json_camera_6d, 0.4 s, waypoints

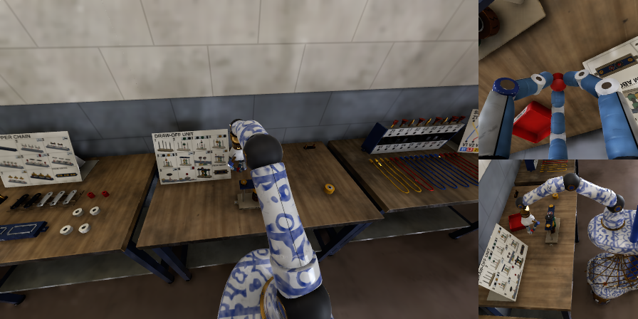R -4 47 857, 0 74 67, -61 -53 58, 15, tips 0 -16 146, 14 8 146, -13 7 146. Base. Camera 1621, 0 -73 -68
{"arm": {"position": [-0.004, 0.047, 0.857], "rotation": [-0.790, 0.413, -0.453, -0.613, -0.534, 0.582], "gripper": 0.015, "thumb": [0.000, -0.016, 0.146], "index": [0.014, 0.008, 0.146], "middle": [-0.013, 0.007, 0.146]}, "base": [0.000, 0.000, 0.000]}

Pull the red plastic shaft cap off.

{"arm": {"position": [-0.006, 0.091, 0.902], "rotation": [-0.800, 0.407, -0.442, -0.601, -0.548, 0.582], "gripper": 0.001, "thumb": [0.000, -0.010, 0.143], "index": [0.007, 0.003, 0.142], "middle": [-0.008, 0.004, 0.143]}, "base": [0.000, 0.000, 0.000]}
